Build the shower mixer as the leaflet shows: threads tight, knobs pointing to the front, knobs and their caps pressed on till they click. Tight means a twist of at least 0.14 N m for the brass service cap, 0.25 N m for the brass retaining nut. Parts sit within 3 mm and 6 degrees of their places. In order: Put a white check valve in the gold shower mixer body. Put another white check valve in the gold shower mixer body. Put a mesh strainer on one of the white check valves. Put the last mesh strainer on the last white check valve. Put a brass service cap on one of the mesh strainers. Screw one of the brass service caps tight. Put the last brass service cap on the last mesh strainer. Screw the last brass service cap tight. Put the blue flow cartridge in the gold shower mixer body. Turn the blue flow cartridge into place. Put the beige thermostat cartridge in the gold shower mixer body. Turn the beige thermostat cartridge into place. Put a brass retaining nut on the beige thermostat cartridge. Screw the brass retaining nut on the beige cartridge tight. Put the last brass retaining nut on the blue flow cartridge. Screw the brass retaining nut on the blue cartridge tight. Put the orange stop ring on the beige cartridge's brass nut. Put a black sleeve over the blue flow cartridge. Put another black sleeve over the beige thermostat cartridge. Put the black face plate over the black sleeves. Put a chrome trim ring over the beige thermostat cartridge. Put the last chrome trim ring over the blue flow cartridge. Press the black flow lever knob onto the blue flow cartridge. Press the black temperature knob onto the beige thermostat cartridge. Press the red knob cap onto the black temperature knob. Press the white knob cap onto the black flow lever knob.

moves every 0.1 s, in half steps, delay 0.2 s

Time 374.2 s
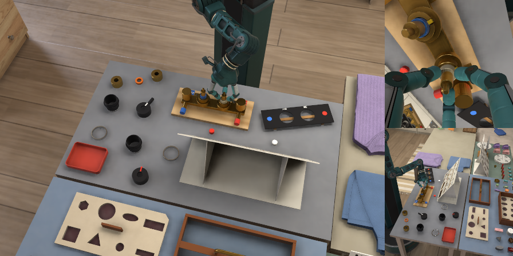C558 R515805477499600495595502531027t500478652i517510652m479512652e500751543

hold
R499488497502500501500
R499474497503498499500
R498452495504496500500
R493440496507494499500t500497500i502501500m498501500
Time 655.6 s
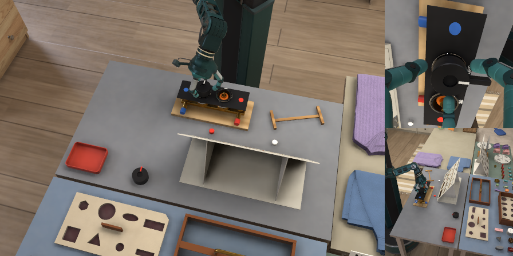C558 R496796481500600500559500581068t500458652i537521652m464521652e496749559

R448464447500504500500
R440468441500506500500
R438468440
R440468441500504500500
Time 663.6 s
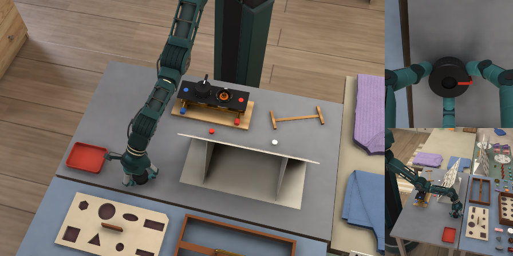C558 R440822404500600500560500580054t500464652i531518653m471517652e473759480

Rt500520493i475485489m523487489
Rt500520493m523487489
Rt500519493i476486489
R500494500
R500484500e500484500
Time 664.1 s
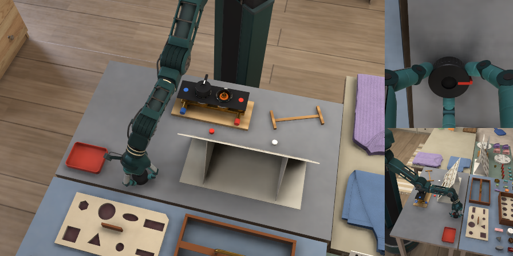C558 R440822404500600500560500580050t500467652i529517652m472516652e473759480

R500468500e500468500
R500454500e501460503
R501446503e501462503
R500450500e501460503
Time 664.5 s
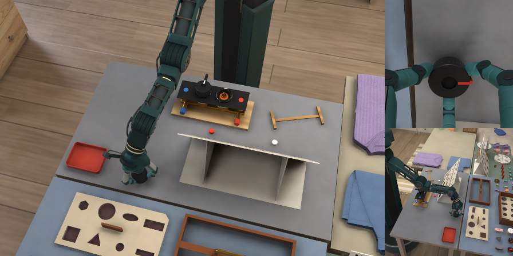C558 R440818404500600500560500580050t500467652i529517652m472516651e473756480

R500456500e500458500
R500460500e500458500
R500460500e500458500
R500460500e500458500
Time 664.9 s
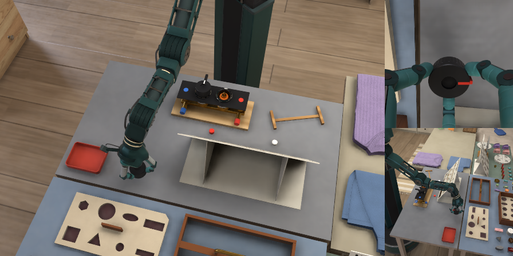C558 R440808404500600500560500580050t500467652i529517652m472516651e473748480

R500458500e500458500
R500460500e500458500
R500460500e500460500
R500460500e500460500
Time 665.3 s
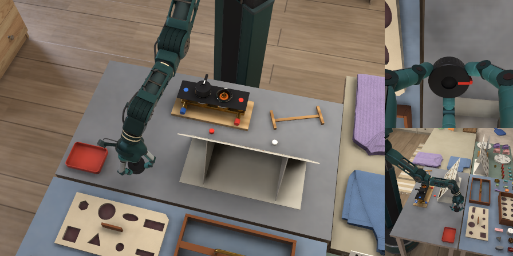C558 R440799404500600500560500580050t500467652i529517652m472516651e473739480

R500466500e500460500
R500478500e500464500
Re500482500
hold
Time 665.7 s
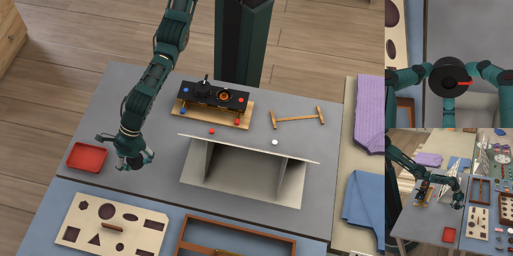C558 R440792404500600500560500580050t500467652i529517652m472516651e473731480

hold
hold
hold
R504496511
R511494523
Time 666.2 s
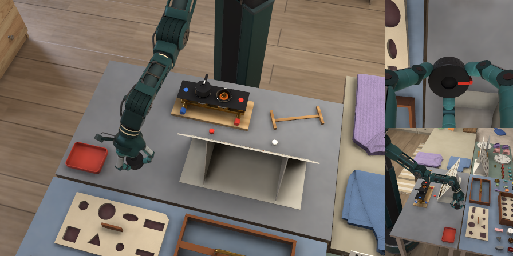C558 R440792404500600500560500580050t500467652i529517652m472516651e473728480

R521492542
R530490555500502500500
R538492568500504500500
R539492573500504500500
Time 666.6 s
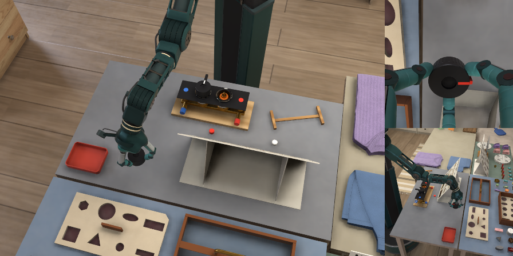C558 R442791408500600500560500580050t500467652i529517652m472516651e475735485

R538490577503504499500
R534488575503504499500
R534490575
R534492575501504498500
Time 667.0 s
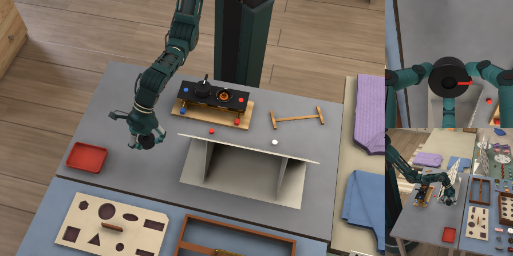C558 R450789423500600500563500578050t500467652i529517652m472516651e481749498

R536490576
R538490575502504501500
R540492572502504501500
R545494567503504499500
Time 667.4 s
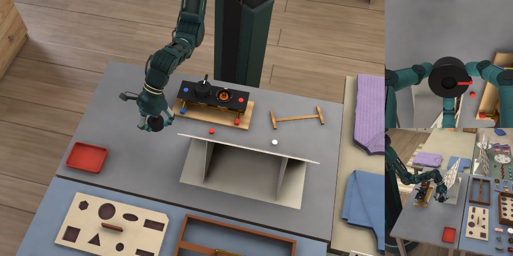C558 R457787439500600499564500576050t500467652i529517652m472516651e486757510

R554496558
R563500549503502499500
R571500542
R576498540500502500500
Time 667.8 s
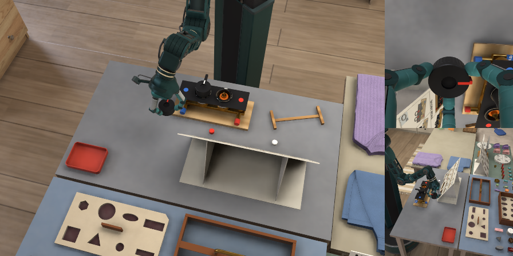C558 R466785453500600500566500575049t500467652i529517652m472516651e491762521

R577498538
R576498536501502498500
R574500535
R574502535
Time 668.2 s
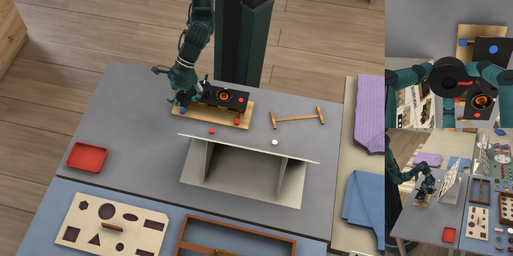C558 R482785462499600499567501574049t500467652i529517652m472516651e497765530

R577506534
R578508532
R578510532
R576512531
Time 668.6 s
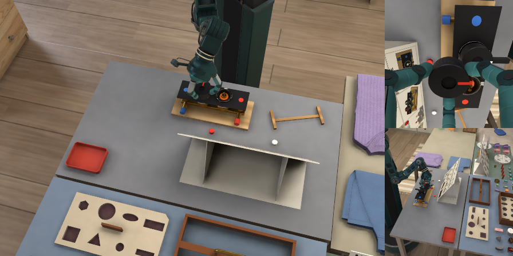C558 R497785469500600500568500574049t500467652i529517652m472516651e500765536

R562524524
R544534515
R521534506
R506528501i477485489m522487490
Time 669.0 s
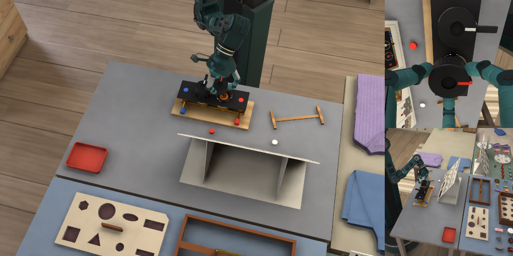C558 R512789475500600500568501574049t500467652i529517652m472516651e501766539

R500516500i477485489
Ri477485489
R500500500500502500500i477485489
Ri477485489
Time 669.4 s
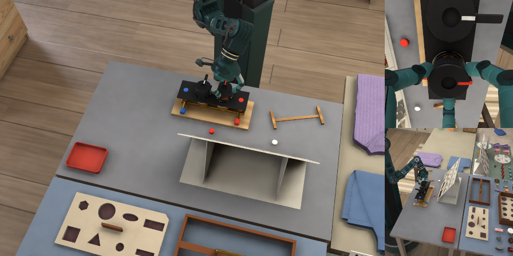C558 R515794476500600500568500574049t500467652i529517652m472516651e500766542

R501498498500500500500i477485489
Ri477485489
R500500500i477485489
R500502500i477485489
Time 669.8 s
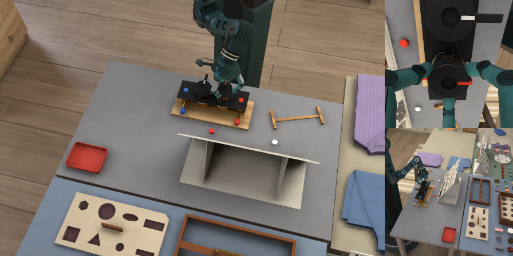C558 R515794476500600500568500573049t500467652i529517652m472516651e500766542

R500504500i477485489
R500506500i477485489
R500506500i477485489
R500506500i477485489
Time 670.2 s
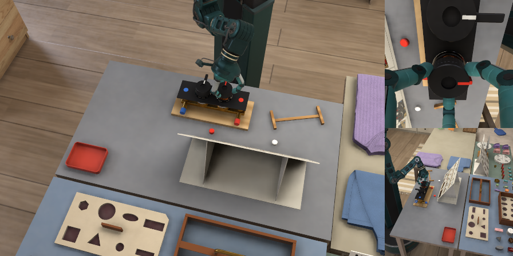C558 R515795476500600500568500573049t500467652i529517652m472516651e500766542

R500506500i477485489
R500508500i477485489
R501508498i477485489
R501506498i477485489
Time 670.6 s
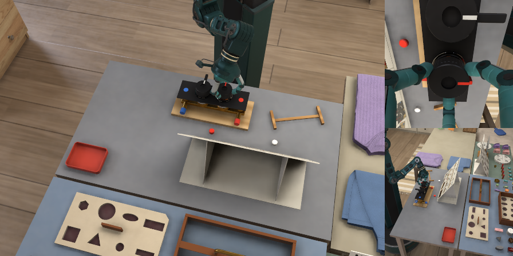C558 R515796476500600500568500573049t500467652i529517652m472516651e500766542

R500504500i477485489
R500506500i477485489
R501508498i477485489
R501508498i477485489
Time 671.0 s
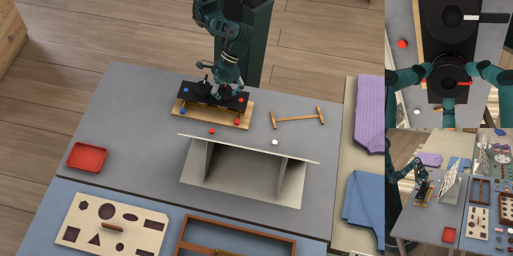C558 R515797476500600500568500573049t500467652i529517652m472516651e500766543

R500500500i477485489
Ri477485489
Ri477485489
Ri477485489m522487490
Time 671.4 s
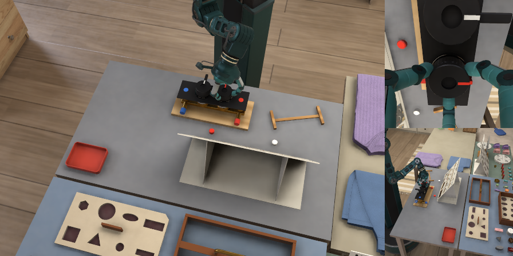C558 R515798476500600500568500573049t500467652i529517652m472516652e499766543

Ri477485489m522487490
Ri477485489m522487490
Ri477485489m522487490
R501498498i477485489m522487490
Ri477485489m522487490
Ri477485489m522487490
R501496498i477485489m522487490
Ri477485489m522487490
Ri477485489m522487490
R500500500i477485489m522487490
Ri477485489m522487490
Ri477485489m522487490
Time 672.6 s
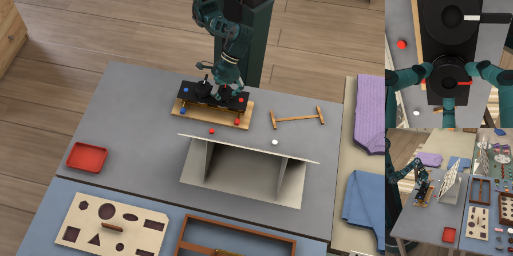C558 R515798476500600500568500573049t500467652i529517652m472516652e499766543

Ri477485489m522486490
Ri477485489m522486490
Ri477485489m522486490
Rt500511497i487491495m512492496
Rt500501500i499499500m501499500
Rt500499500i501500500m499500500
R501500498t500499500i501501500m499501500
Rt500498500i501501500m499501500
Rt500498500i501501500m498501500
Rt500494500i504502500m495503500
Rt500495500i505503500
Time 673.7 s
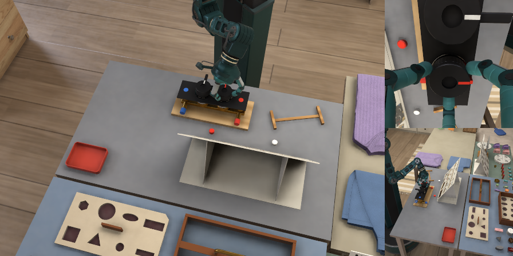C558 R515798476500600500568500573054t500465652i531518652m470517652e499766543

Ri504502500m496502500
hold
hold
hold
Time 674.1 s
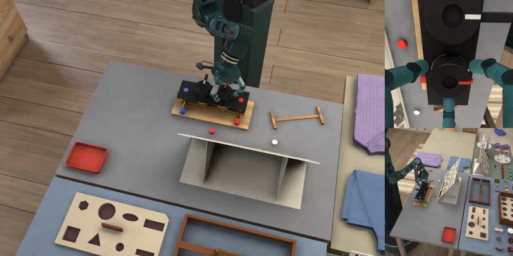C558 R515798476500600500568500573065t500459652i536521652m465520652e499766543

R499490502
R500480500i499500500m501500500
R497466496500498500500m500500501
R493460487500496500500t500502500i498499500m502499500
R484468470500486500500t500505500i496498500m504498500
